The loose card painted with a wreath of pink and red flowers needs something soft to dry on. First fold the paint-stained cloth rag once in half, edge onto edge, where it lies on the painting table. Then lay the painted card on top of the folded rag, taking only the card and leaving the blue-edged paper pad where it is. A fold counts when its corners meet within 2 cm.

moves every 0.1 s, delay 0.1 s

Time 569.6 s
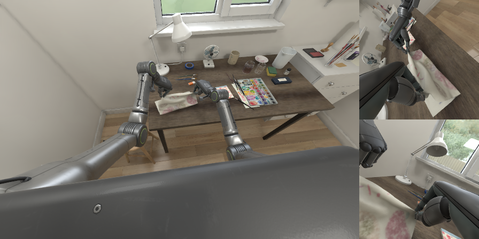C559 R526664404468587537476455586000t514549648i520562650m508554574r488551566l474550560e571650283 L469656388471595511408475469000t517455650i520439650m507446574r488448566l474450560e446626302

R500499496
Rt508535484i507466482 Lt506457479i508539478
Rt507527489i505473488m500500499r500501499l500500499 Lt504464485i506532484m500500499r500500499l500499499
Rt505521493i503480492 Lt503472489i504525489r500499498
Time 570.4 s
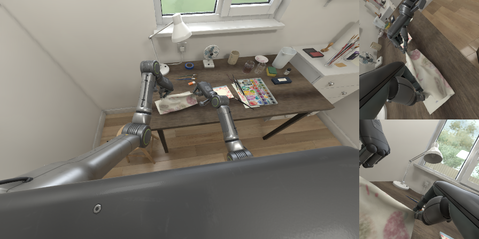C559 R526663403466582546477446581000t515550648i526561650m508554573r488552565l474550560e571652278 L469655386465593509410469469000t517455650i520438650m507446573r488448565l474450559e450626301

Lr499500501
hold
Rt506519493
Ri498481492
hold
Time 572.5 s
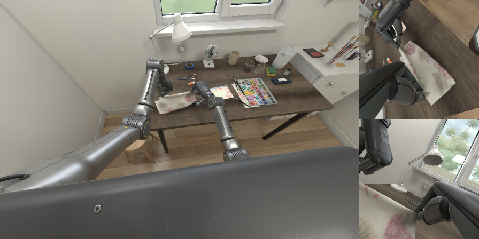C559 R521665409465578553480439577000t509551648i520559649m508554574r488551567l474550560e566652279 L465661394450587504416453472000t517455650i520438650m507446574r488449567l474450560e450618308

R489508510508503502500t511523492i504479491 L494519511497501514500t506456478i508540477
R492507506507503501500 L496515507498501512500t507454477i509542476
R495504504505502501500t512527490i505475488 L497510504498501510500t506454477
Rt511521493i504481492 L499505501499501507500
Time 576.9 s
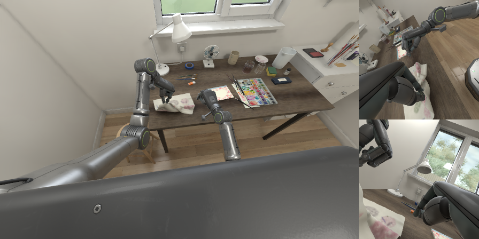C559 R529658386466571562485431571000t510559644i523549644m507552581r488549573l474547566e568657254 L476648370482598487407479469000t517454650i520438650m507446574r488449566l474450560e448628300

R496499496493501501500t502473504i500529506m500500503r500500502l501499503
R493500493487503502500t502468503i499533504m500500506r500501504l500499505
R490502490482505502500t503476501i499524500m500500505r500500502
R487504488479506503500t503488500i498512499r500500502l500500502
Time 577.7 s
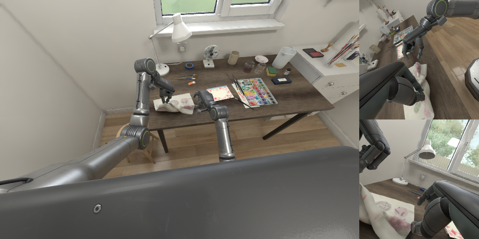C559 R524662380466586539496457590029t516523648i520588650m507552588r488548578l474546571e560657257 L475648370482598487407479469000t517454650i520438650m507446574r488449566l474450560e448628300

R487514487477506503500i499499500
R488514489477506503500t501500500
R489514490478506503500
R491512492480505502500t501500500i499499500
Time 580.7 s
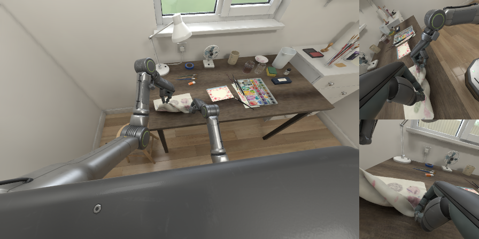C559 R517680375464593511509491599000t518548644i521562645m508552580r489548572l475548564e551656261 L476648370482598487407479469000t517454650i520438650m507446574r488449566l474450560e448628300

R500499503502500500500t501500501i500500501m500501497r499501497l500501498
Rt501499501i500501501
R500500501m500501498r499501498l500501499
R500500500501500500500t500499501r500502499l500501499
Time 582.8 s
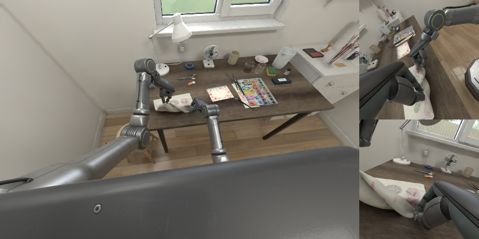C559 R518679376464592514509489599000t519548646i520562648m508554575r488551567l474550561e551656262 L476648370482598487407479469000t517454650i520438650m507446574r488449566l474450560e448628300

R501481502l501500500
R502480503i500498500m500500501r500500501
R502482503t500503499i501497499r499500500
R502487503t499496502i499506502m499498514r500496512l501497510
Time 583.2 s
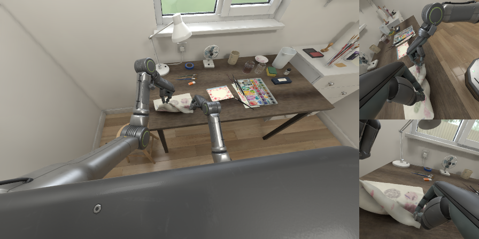C559 R518673377464592514509488599000t519548646i520563648m508554575r488551567l474550561e552655264 L476648370482598487407479469000t517454650i520438650m507446574r488449566l474450560e448628300

R501492501t499500502i499502502l501497510
Ri499500502r500498509
Rt500504500i501496500
Rt500504499i501495499
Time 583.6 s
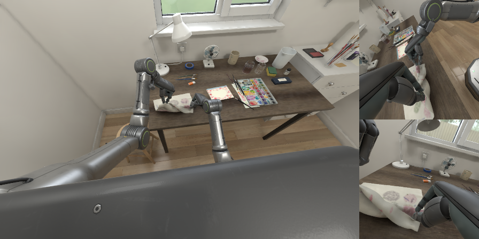C559 R519671378464592514509489599000t518547648i519565650m507552588r488548578l475547570e552655266 L476648370482598487407479469000t517454650i520438650m507446574r488449566l474450560e448628300

Rt501510497i502490497m500500497r500501498l500500498
Rt501515495i502485494m500500496r500500496l500500497
Rt501508497i501492497l501501497
Rt500503499i500497499m500500497r500500498
R499498500t500497500i500503500m500500499l501500500 L499502501501500499500
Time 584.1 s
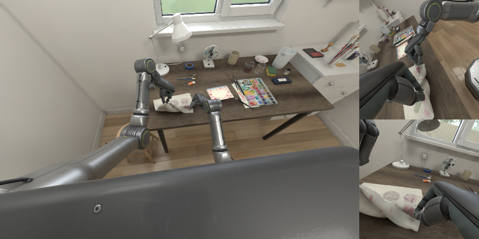C559 R519671378464592514509489599000t518549648i520562649m507552585r488548575l475547567e553655266 L476648370482598487407479469000t517454650i520438650m507446574r488449566l474450560e448628300

R499496501500499499500t500487500i499513500m500500502r500500502l500500502 L498507503502499499500
R499494503499498499500t500481500i498521501m500499504 L496515507503499498500
R498491505499497498500t500483500i498517500m500500503r500500502l500500502 L494523510504499497500
R498489509499496498500m500500502r500500502l500500502 L493530514505499497500
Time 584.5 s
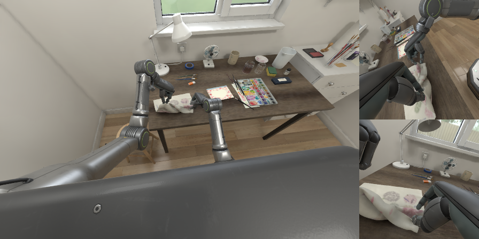C559 R518670378464592513507489599013t518534648i518578650m507551587r488548576l475547569e553655267 L475651371484598489407481468000t517454650i520438650m507446574r488449566l474450560e447629299

R497488513499495497500r500500502l500499502 L493535516506499497500
R497488517498495497500t500499500 L493537516506499497500t504471489i505527488
R496488520498495497500 L493537515506499496500t504467487i506531486
R497490522498495497500 L493534513506498496500t505463484i507534483
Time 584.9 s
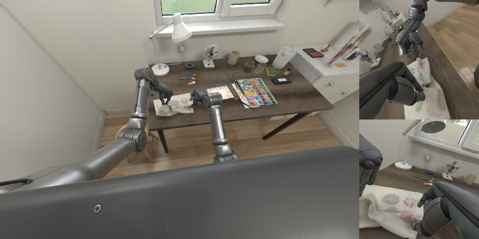C559 R518667383466594509502491600021t518528648i518583649m507552588r488548579l475546571e554653274 L473663377487599494407486466000t517454650i520438650m507446574r488449566l474450560e444631297

R497491524499495497500 L494529510506498496500t505462483i507535482m500501501l500500501
R497494525499495497500 L495521507505499497500t504474489i504523490m500501504r500501502l501501502
R497496525499495497500 L497514504504499498500t502498496i500498498m500503509r500502504l501502504
R498497526499495497500 Lt501515499i498479501m500501508r500503509l501503508
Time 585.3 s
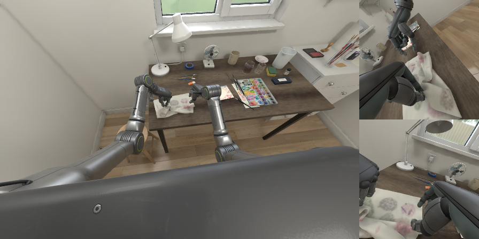C559 R517665391469595506496493600021t518528648i518583649m507552588r488548579l475546571e557650285 L472672381491600499407491464000t517455649i520438650m507447577r488449568l474451561e441633295

R498498526498495497500t500501500 L499501500502500499500t501517499i497476500m500501509r500502506l500502505
R498500526498495497500 L499495499t500517500i498481499m500500503
R498502525499495497500 L499491499t500506500i499495499m500500503r500500502l501500502
R498505524499495497500 L499489499i500501500m500500502r500500502l501500502
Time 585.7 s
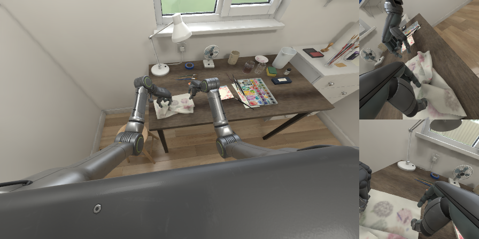C559 R516665399472596502489495599021t518529648i518583649m507552588r488548579l475546571e558645295 L471673381492600501407493464022t518472648i518416649m507448586r488452575l474454567e440634294

R498506523499495497500 L499487500500499500500r500500503l501500502
R498507521499495497500 L496481502499493498500i500502500l500500502
R499509518499495497500 L491476505498486495500r500500502
R498510513499495498500 L483476510497476492500
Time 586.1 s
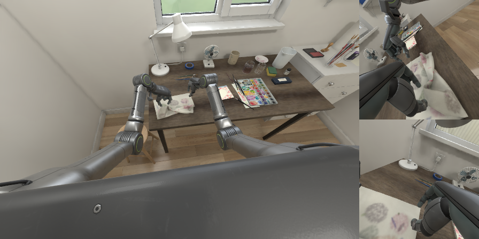C559 R516667407475597498483498599020t518529648i518583649m507552588r488548579l475546571e559640303 L471668382493600500408494460021t518471648i518417649m507449588r488452578l475454570e440634294

R499510510499495497500 L476480513496468489500
R499509506499495497500 L470487516495462487500
R499508504499496498500 L467495518495460486500
R499505502500497498500 L467503518496460486500
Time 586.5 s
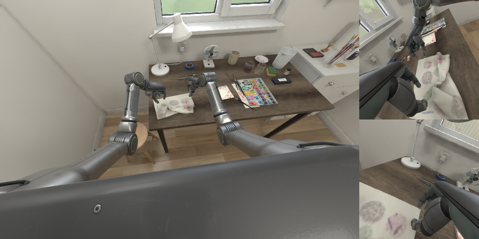C559 R516671410479598495478500597020t518529648i518583649m507552588r488548579l475546571e559637308 L464662386506600495428501431021t518471648i518417649m507449588r488452579l474454571e433634294

R500504500500498499500 L469510517496459486500
L472516514496459486500
L477519511496459486500
L483520507496459487500
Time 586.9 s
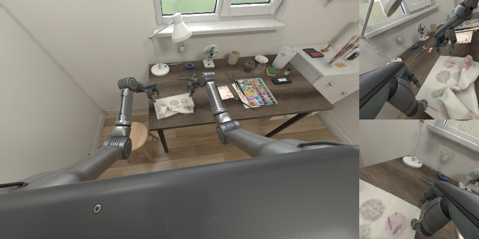C559 R516673411480598494475500597020t518529648i518583649m507552588r488548579l475546571e559636309 L455666392524597496467505406021t518471648i518417649m507449588r488452579l474454571e426637290

R500499499 L489518504496460487500
L494514500496466489500
L497510499497474492500
L499505498499484495500
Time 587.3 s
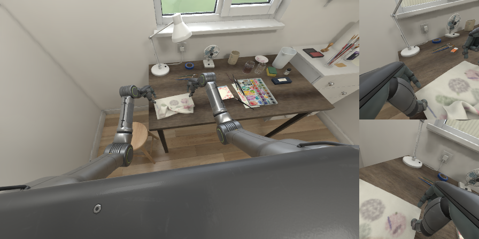C559 R516673411480598494475500597020t518529648i518583649m507552588r488548579l475546571e559636309 L451671394538592504509501400021t518471648i518417649m507449588r488452579l474454571e428642283

hold
hold
L500500499500499500500
hold
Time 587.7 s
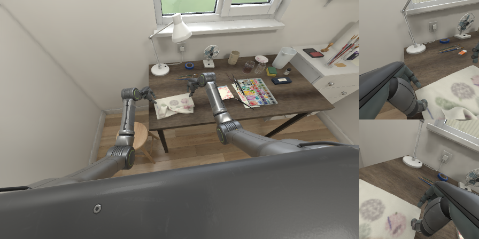C559 R516673411480598494475500597020t518529648i518583649m507552588r488548579l475546571e559636309 L451672394540591508519500402021t518471648i518417649m507449588r488452579l474454571e430643280

hold
R500502499 L501502500
R500505500 L501505500
R500512501 L501511500
R500516501 L501516500499499500500
R499517501 L501517500
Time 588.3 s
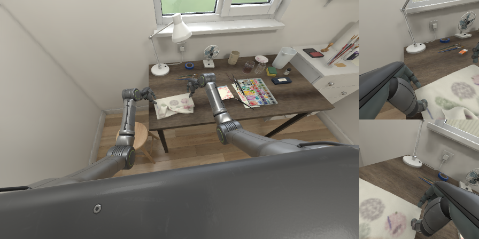C559 R516675411480598494475501597020t518529648i518583649m507552588r488548579l475546571e559636309 L452674394540591507519500402021t518471648i518417649m507449588r488452579l474454571e430643280

R500515500500499500500 L500516500
R500511499 L500511500
R500507499 L500508499
hold
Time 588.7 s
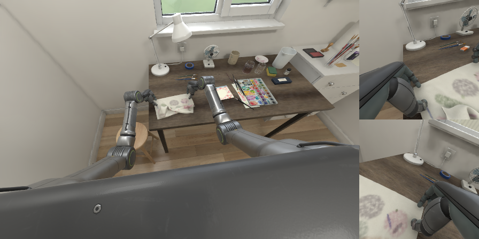C559 R516680411480598494474501597020t518529648i518583649m507552588r488548579l475546571e559636308 L452680394540591507520499402021t518471648i518417649m507449588r488452579l474454571e431644280

Ri500499500
Ri500499500
Li500501500
Rt500503500i500497500 Lt500497500i500503500
Rt500504500i500496500 Lt500495500i500505500
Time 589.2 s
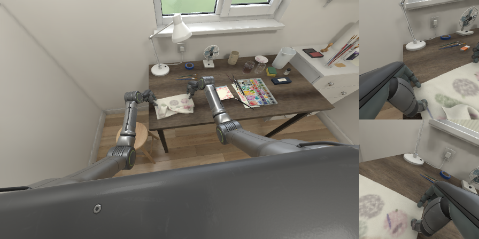C559 R516680412480598495474500597020t518529648i518582649m507552588r488548579l475546571e559636309 L452680395540591507520499402021t518471648i518417649m507449588r488452579l474454571e431644281

Ri500496500
Rt500504500i500495500 Lt500495500i500506500
Rt500504500i500495500 Lt499496500i500506500
Rt500504500i500495500 Lt499496500i500507500
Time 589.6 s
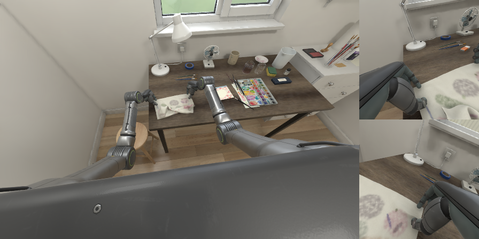C559 R516680412480598495474500597015t518532648i518578649m507552588r488548579l475546571e559636309 L452680395540591508520500402014t519466648i518419650m507449588r488452579l474454571e431644281

Rt500505500i500495500 Lt499496500i500508499
Ri500494500 Lt500496500i501509499
Rt499505500i500494500 Lt500495500i501508499
Rt499505500i500494500 Li500506500
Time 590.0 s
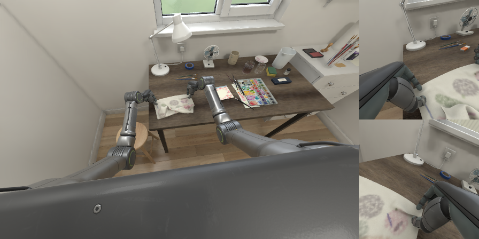C559 R516680412480598495474500597008t518536648i518572650m507552588r488548579l475546571e559636309 L452680395540591507520499402005t518461648i519428649m507449588r488452579l474454571e431644281

Rt500505500i501494500 Lt499495500i500505500
Rt500506500i501494500 Lt499494499i500505500
Rt500506500i501493500 Lt499493499i501506500
Rt499507499i501493499 Lt499493499i501505500
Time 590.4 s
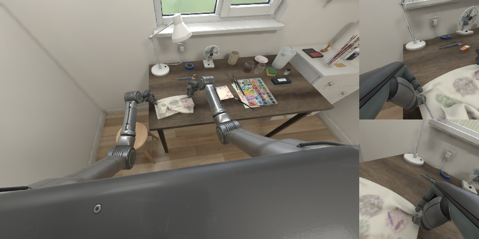C559 R516680412480598494474500597001t519540649i519566650m507552588r488548579l475546571e559636310 L452680395540591507520499402000t519459649i519434650m507449588r488452579l474454571e431644281

Rt499508499i501493498 Li501506499
Rt499508499 Lt499494500i501506499
Rt499507499i500497499
Rt500510496i501494498m500500499r500500499l500500499 Lt499492499
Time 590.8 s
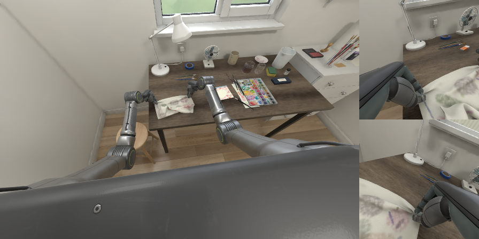C559 R516680412480598494474501597000t519544649i520560649m507552588r488548579l475546571e559636310 L452680395540591507520499402000t519456649i520438650m507449588r488452579l474454571e431644281

Rt502525490i504479491m500500497r500500497l500501497 Lt499488496i501510497
Rt504538482i507466482m500500496r500500496l501500497 Lt501472489i504525489m500500497r500500497l501499498
Rt504538481i507465480m500500496l501501497 Lt503459481i507538480m500500496l501499497
Rm500500496r500500497l501501497 Lt504456478i508541477m500500496r500500496
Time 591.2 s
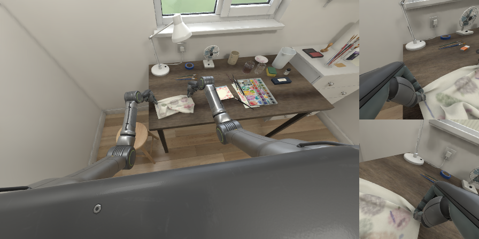C559 R516680412480598494474501597000t518548648i520558648m507552585r488548575l475547568e558636310 L452680395540591507520499402000t519455649i520439649m507448586r488452577l475453570e430643281

Rt505538480i508464478m500500496r500500497l501501497 Lm500500496r500500497l501500497
Rt505539480m500500496r500500497l500501497 Lt504455478i508540477m500500496r500500497l501500497
Ri508463478m500500496r500501497l500500497 Lm500500496r500500497
Rm500500496r500501497l500500497 Lm500500496r500499497l500500497
